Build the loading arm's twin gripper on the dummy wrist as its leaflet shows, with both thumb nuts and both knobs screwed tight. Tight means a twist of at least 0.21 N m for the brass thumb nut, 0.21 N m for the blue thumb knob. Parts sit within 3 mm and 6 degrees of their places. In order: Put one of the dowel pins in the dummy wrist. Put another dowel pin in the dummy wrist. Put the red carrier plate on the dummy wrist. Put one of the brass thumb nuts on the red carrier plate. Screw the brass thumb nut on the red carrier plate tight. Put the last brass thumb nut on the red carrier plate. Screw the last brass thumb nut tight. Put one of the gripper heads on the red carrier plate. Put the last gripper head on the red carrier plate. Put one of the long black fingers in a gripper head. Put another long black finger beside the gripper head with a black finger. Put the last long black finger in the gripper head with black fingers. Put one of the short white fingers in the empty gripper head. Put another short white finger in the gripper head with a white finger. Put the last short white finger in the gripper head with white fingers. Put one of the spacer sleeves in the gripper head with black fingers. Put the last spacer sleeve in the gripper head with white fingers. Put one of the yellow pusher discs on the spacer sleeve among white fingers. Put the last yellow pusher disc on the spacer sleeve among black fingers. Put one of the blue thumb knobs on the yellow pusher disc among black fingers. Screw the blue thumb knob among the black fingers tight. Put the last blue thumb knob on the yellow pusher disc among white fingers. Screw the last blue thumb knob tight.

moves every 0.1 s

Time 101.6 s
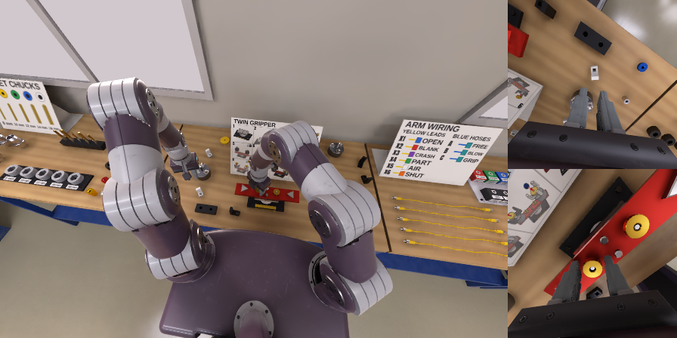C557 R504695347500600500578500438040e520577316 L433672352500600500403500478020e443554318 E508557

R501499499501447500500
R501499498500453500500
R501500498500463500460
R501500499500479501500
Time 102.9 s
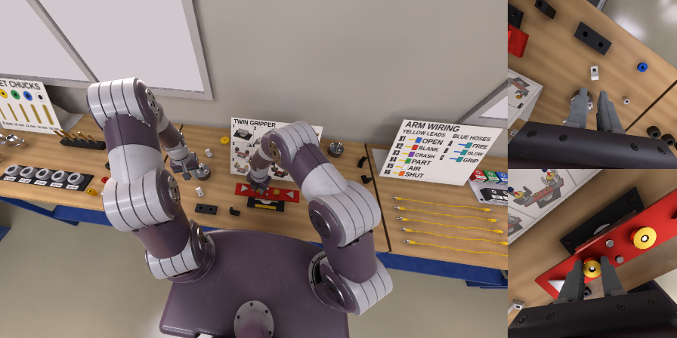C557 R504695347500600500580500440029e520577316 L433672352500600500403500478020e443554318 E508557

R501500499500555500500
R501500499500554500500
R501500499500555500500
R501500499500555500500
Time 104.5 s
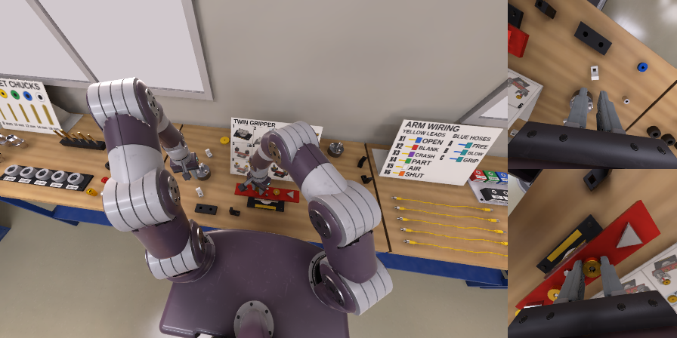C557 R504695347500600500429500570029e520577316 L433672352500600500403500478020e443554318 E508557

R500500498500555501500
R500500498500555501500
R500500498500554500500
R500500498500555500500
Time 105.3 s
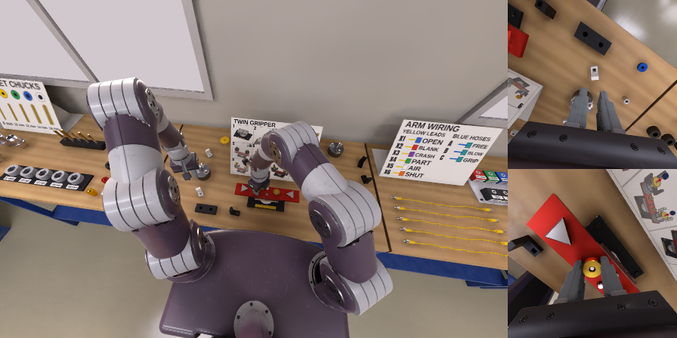C557 R505695347500600500566500575029e520577316 L433672352500600500403500478020e443554318 E508557

hold
hold
hold
R500500499500500500514
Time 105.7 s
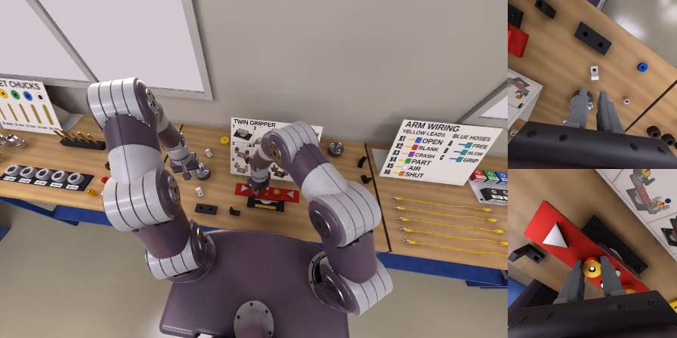C557 R505695347500600500572500569029e520577316 L433672352500600500403500478020e443554318 E508557

R500500499500500500511
hold
hold
R501499499500491501500
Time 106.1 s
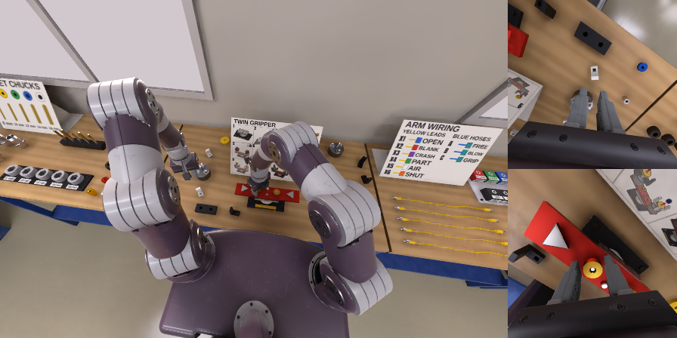C557 R504695347500600500571500570040e520578316 L433672352500600500403500477020e443554318 E508557

R501499499500476501500
R501499499500462500500
R501499499501452500500
R501499499501447500500
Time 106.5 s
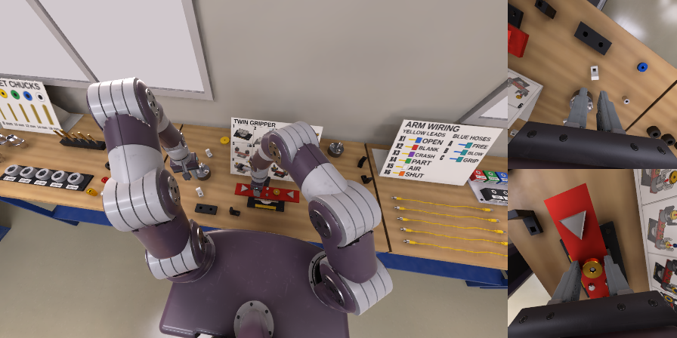C557 R505695347500600500518500598040e520577316 L433672352500600500403500478020e443554318 E508557

R501499499500446500500
R501499499500446500500
R501499499500446500500
R501499499500446500500
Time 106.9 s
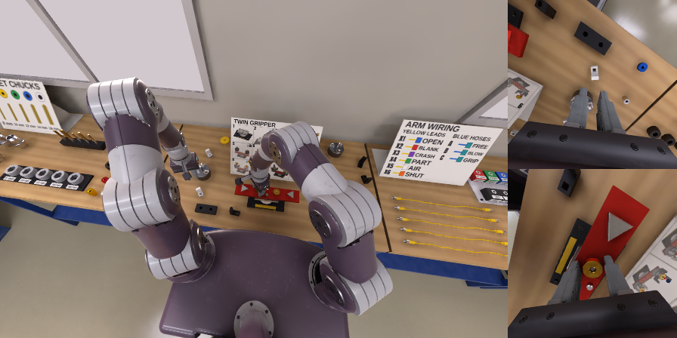C557 R505695347500600500441500580040e520577316 L433672352500600500403500478020e443554318 E508557

R501499499500446500500
R501499499500446500500
R500499499500445500500
R500499499500445500500
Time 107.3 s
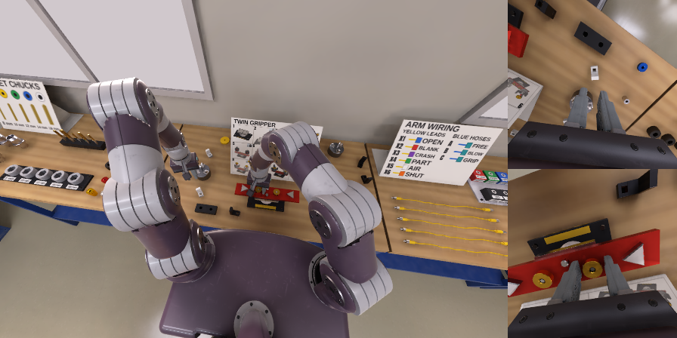C557 R504695347500600500401500512040e521577316 L433672352500600500403500478020e443554318 E508557

R501499499500446500500
R501499499500445500500
R501499499500446500500
R501499499500445500500
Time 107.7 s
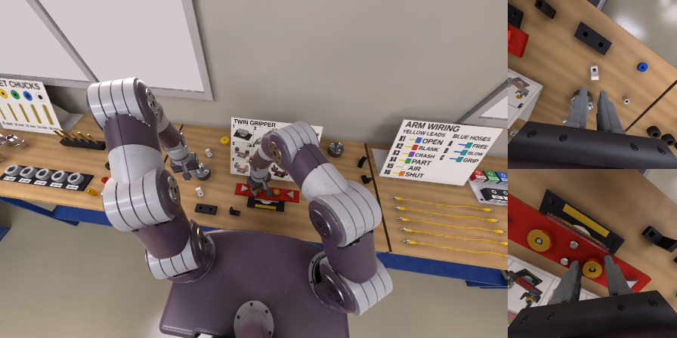C557 R504695347500600500424500436040e521577316 L433672352500600500403500478020e443554318 E508557

R501500499500446500500
R501500499501446500500
R501499499501446500500
R501498499500445500500
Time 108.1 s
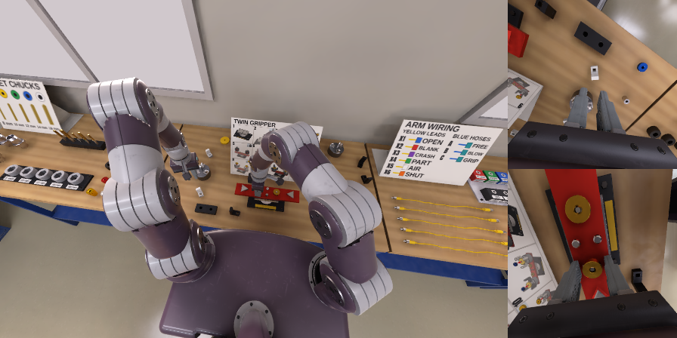C557 R505695347500600500494500400040e521578316 L433672352500600500403500478020e443554318 E508557

R500499499500446500500
R500499499500446500500
R501499499500446500500
R501499499500445500500
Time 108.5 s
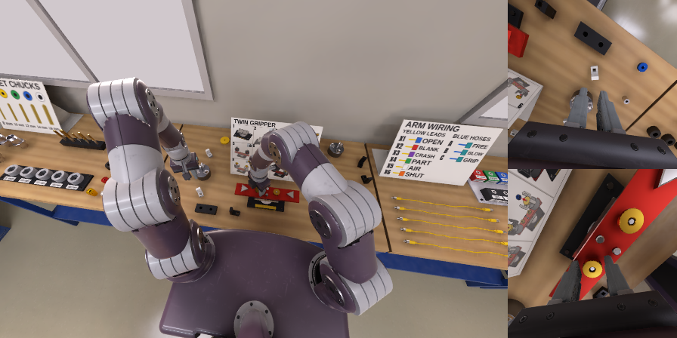C557 R504695347500600500569500428040e520578316 L433672352500600500403500478020e443554318 E508557

R501500499500446501500
R501499499501450501500
R501499499501456500500
R500499499500469500460
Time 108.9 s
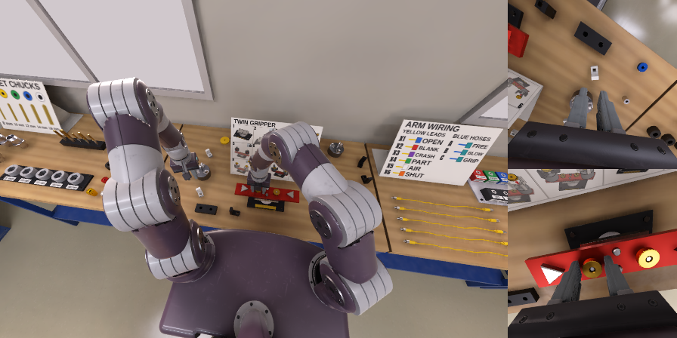C557 R504695347500600500600500490040e521577316 L433672352500600500403500478020e443554318 E508557

R500499499500486500500
R501499499
hold
hold
hold
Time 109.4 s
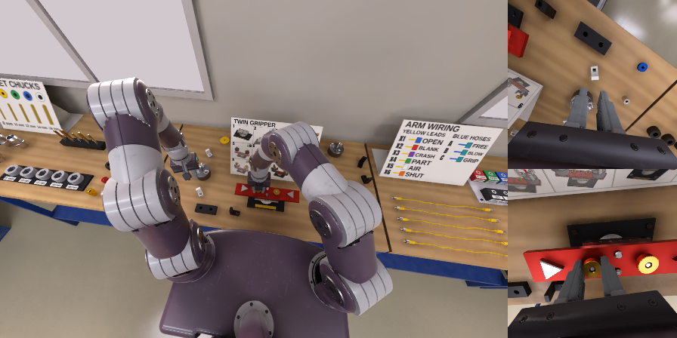C557 R504695347500600500600500497029e520578316 L433672352500600500403500478020e443554318 E508557

R501500499500516500500
R501500499500533500500
R501500499500545500500
R501500499500551500500
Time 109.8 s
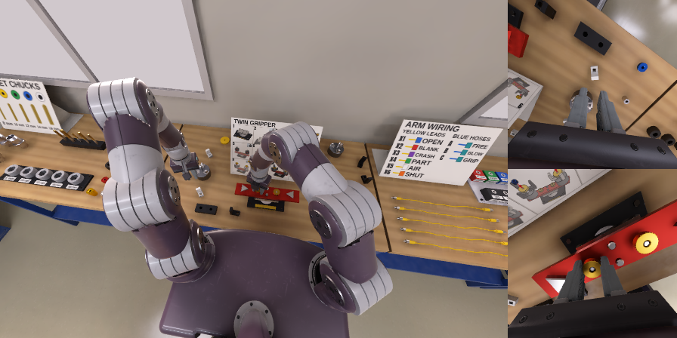C557 R505695347500600500585500447029e521578316 L433672352500600500403500478020e443554318 E508557

R501500499500553500500
R501500499500554500500
R501500499500555500500
R501500499500554500500
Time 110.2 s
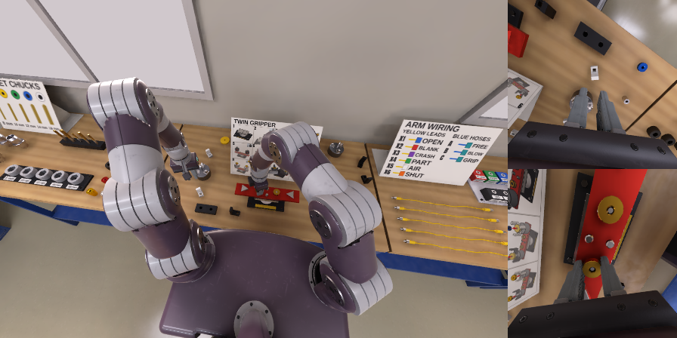C557 R505695347500600500521500402029e521578316 L434672352500600500403500478020e443554318 E508557

R501500499500554500500
R501500499500555500500
R501500499500555500500
R501500499500554500500
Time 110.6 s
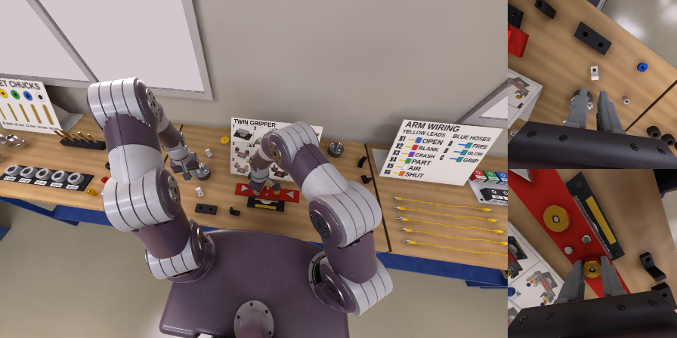C557 R505695347500600500443500418029e521578316 L434672352500600500403500478020e443554318 E508557

R501500499500555500500
R501500499500554500500
R501500499500554500500
R501500499500554500500
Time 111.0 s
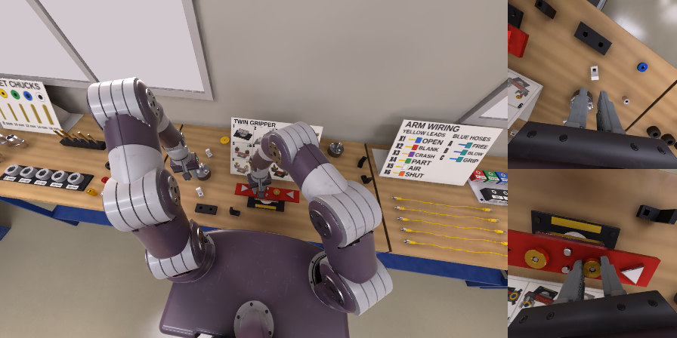C557 R505695347500600500401500486029e521578316 L434672352500600500403500478020e443554318 E508557

R501500498500554500500
R501500498500555500500
R501500498500555500500
R501500498500555500500
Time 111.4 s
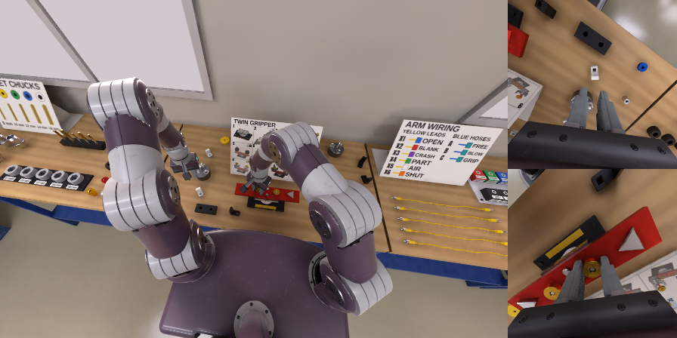C557 R505695347500600500422500563029e520578316 L433672352500600500403500478020e443554318 E508557

R501500499500555500500
R501500499500554501500
R501500499500554501500
R501500499500554500500
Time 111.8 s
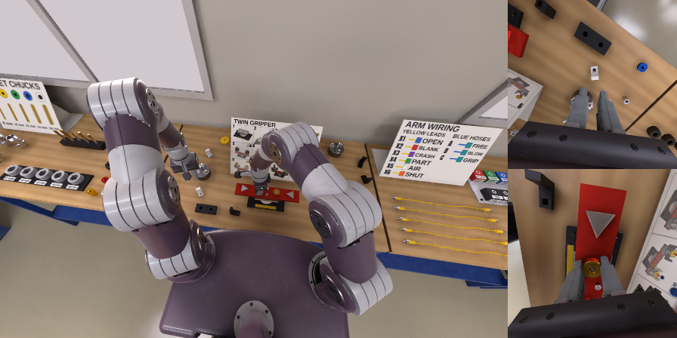C557 R505695347500600500492500600029e521578316 L434672352500600500403500478020e443554318 E508557

R501500499500554500500
R501500499500554500500
R501500499500548500500
R501500499500539500500
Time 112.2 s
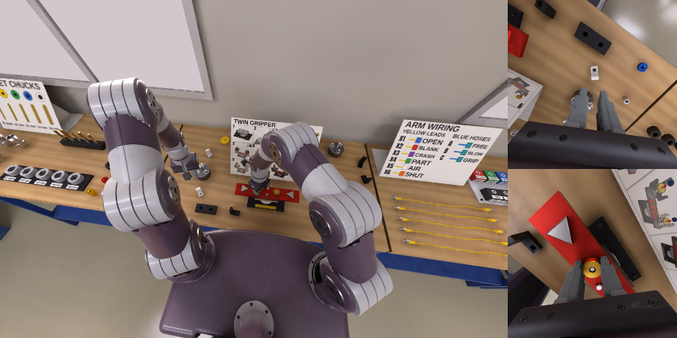C557 R505695347500600500562500579029e521578316 L434672352500600500403500478020e443554318 E508557

R501500499500523500500
hold
hold
hold
R501500499500500500515
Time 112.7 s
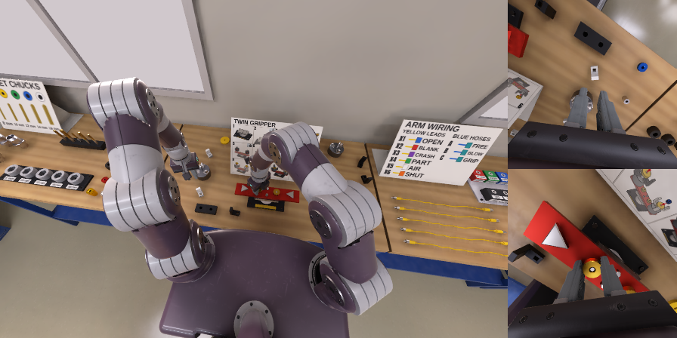C557 R505695347500600500572500570029e521578316 L434672352500600500403500478020e443554318 E508557

R501500499500500500511
hold
hold
R500498499500491500500
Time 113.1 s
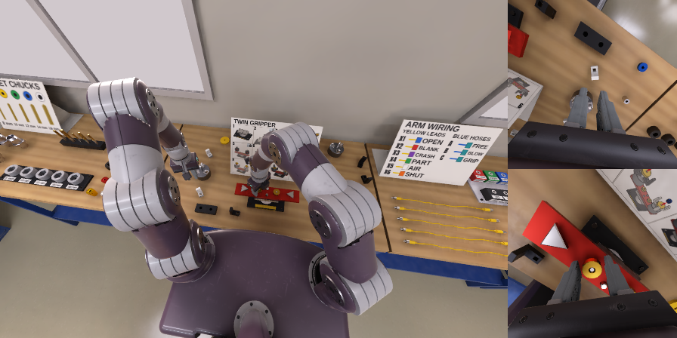C557 R505696347500600500572500570040e520578316 L433672352500600500403500478020e443554318 E508557

R500498498500476500500
R501499499500462500500
R501499499500452501500
R501499499500447501500
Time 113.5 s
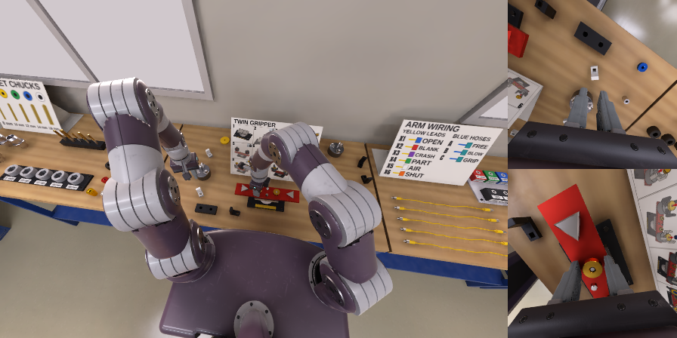C557 R505696347500600500528500596040e521578316 L433672352500600500403500478020e443554318 E508557

R501499499500446500500
R501499499500446500500
R500499499500446500500
R501499499500446500500
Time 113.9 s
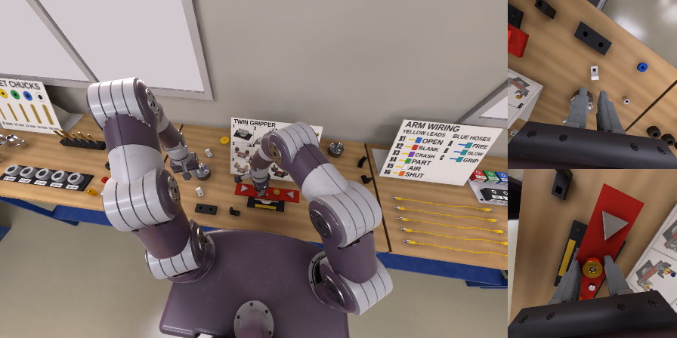C557 R504695347500600500449500586040e520578316 L433672352500600500403500478020e443554318 E508557

R501500499500446500500
R501500499500446501500
R501499499500445501500
R501499499501446500500
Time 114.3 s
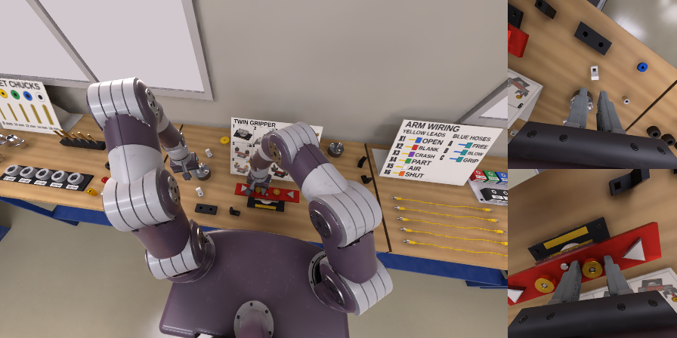C557 R504695347499600500402499522040e521578316 L433672352500600500403500478020e443554318 E508557

R501499498501445500500
R501499498500445500500
R501499499500446500500
R501500499500446500500
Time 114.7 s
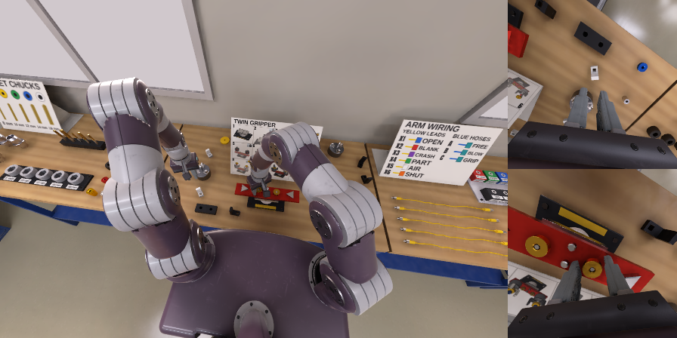C557 R504695347499600500417499444040e521578316 L433672352500600500403500478020e443554318 E508557

R501500499500446500500
R501499499501446500500
R500499499501445500500
R500499499500445500500
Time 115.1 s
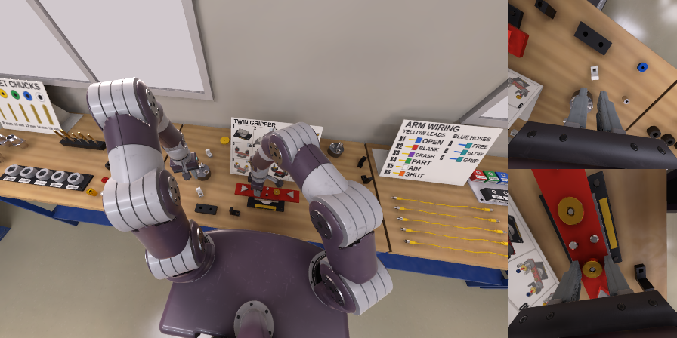C557 R504696347499600500484500401040e521578316 L433672352500600500403500478020e443554318 E508557

R501499499500446500500
R501499499501446500500
R501499499501446500500
R501499498500445500500
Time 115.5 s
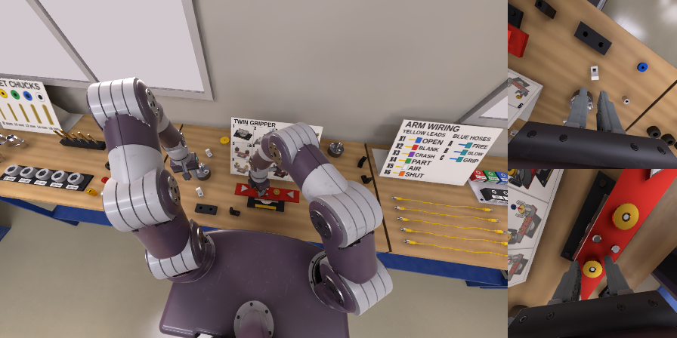C557 R504695347500600500561500421040e521578316 L433672352500600500403500478020e443554318 E508557

R501499498500445500500
R501500499501450500500
R501500499501455500500
R501499499500469500460
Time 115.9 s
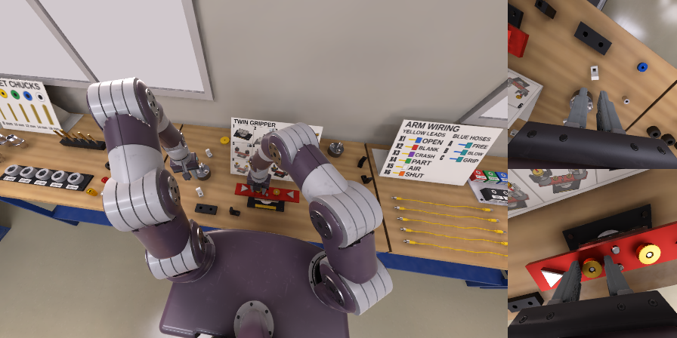C557 R505696347500600500599500484040e521578315 L433672352500600500403500478020e443554318 E508557

R501499499500486500500
hold
R501499499
R501499499500500500500
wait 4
R502499499
hold
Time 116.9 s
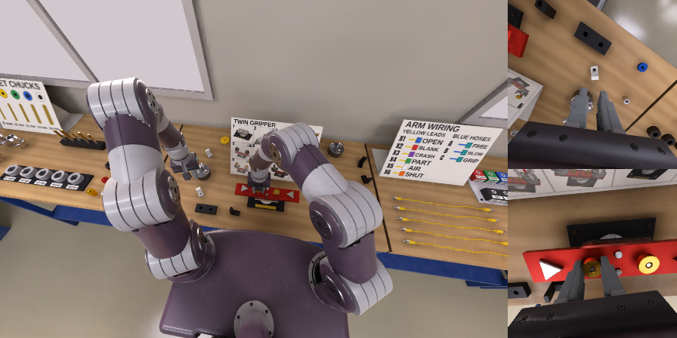C557 R505696347500600500600500496029e521578316 L434672352500600500403500478020e443554318 E508557

hold
R502499499500516500500
R502499499500533500500
R502499498500545500500
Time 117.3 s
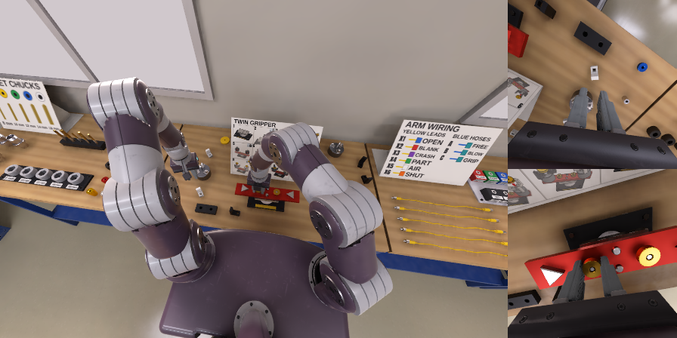C557 R505696347500600500596500474029e521578316 L434672352500600500403500478020e444554318 E508557

R502499498500552500500
R502499498500554500500
R502499498500554500500
R502499498500555500500
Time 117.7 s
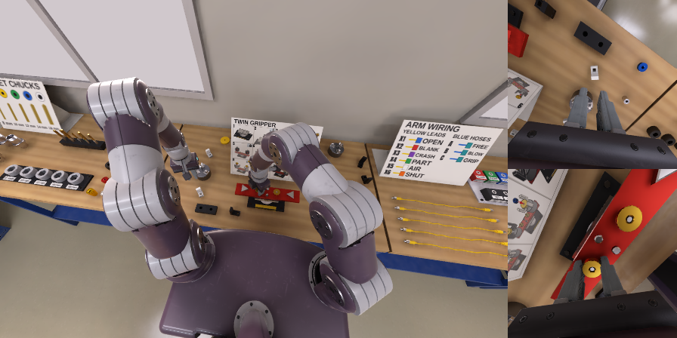C557 R505696347500600500549500413029e521578315 L434672352500600500403500478020e444554318 E508557

R502499498500555500500
R502499498500555500500
R502499498500555500500
R502499497500555500500
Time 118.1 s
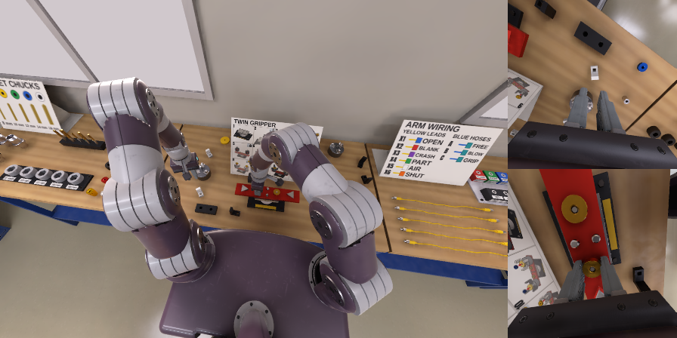C557 R505696347500600500471500404029e521578315 L434672352500600500403500478020e444554318 E508557

R502499497500555500500
R502499497500556500500e499498503 Le500501500
R502499497500556500500
R501499497500556500500
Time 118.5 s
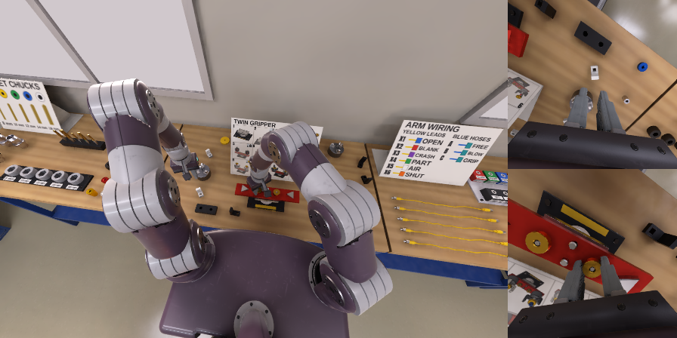C557 R505696347500600500410500456029e520578316 L434672352500600500403500478020e444554317 E508557

R501499497500555500500
R501499497500554500500
R501499497500555500500
R501499497500555500500
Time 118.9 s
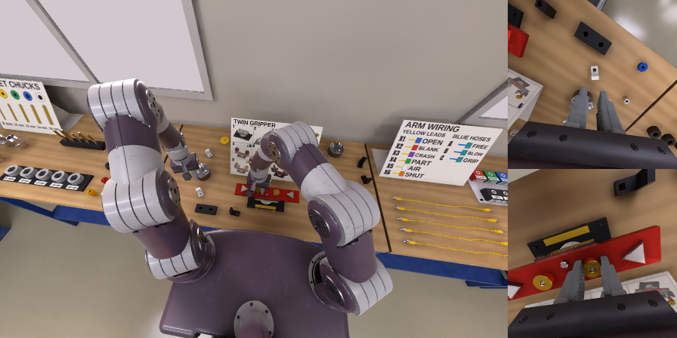C557 R504696347500600500407500536029e520578316 L433672351500600500403500478020e443554317 E508557

R501499498500555501500
R501499498500555501500
R501499498500552501500
R501499499500491500500
